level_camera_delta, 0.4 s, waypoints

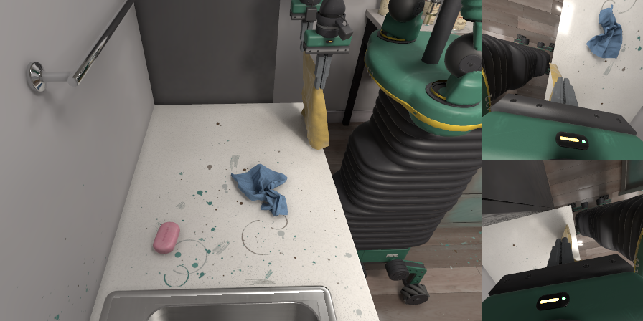R 211 465 1086, 1 100 0, 100 -1 3, 2. L 220 465 841, 1 100 0, -100 1 -4, 2. Base. Camera 1642, 0 67 74, 100 0 0

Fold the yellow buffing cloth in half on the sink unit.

R421567499500500500498 L422566495500500501499 B500500500
